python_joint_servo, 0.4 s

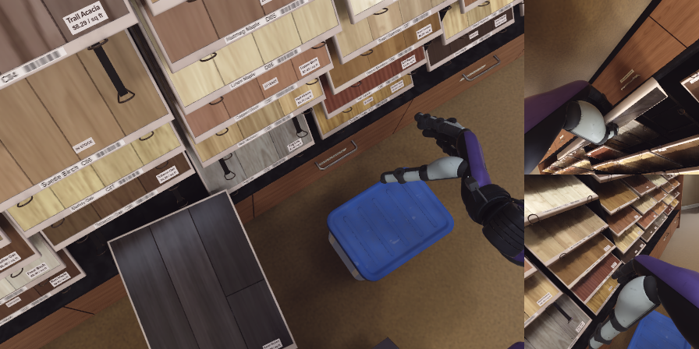R joints 45 47 -8 145 22 -107 118, 755 -446 796, 71 37 -59, 41 -91 -8, 168, tips 26 -18 216, 37 182 218, 7 183 219, -22 184 213, -49 181 180. L joints 58 52 -115 121 -75 -75 -62, 593 230 479, 76 -31 57, -52 22 82, 17, tips 24 -75 214, 37 -117 217, 7 -119 223, -22 -116 214, -48 -143 191. Torso joints 114. Camera 533 125 1899, 30 -19 -93, -53 -85 0
right.servo_j([0.792, 0.819, -0.142, 2.537, 0.380, -1.864, 2.064])
right.gripper.move(0.168)
right.move_thumb(0.026, -0.018, 0.216)
right.move_index(0.037, 0.182, 0.218)
right.move_middle(0.007, 0.183, 0.219)
right.move_ring(-0.022, 0.184, 0.213)
right.move_little(-0.049, 0.181, 0.180)
left.servo_j([1.018, 0.907, -2.008, 2.120, -1.316, -1.308, -1.091])
left.gripper.move(0.017)
left.move_thumb(0.024, -0.075, 0.214)
left.move_index(0.037, -0.117, 0.217)
left.move_middle(0.007, -0.119, 0.223)
left.move_ring(-0.022, -0.116, 0.214)
left.move_little(-0.048, -0.143, 0.191)
torso.move(0.114)

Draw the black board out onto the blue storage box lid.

right.servo_j([0.788, 0.819, -0.142, 2.536, 0.379, -1.863, 2.064])
left.servo_j([1.119, 0.896, -2.098, 2.081, -1.507, -1.083, -0.952])
left.gripper.move(0.000)
left.move_thumb(0.029, -0.094, 0.206)
left.move_index(0.037, -0.113, 0.216)
left.move_middle(0.007, -0.094, 0.215)
left.move_ring(-0.022, -0.110, 0.212)
left.move_little(-0.048, -0.142, 0.191)
torso.move(0.115)
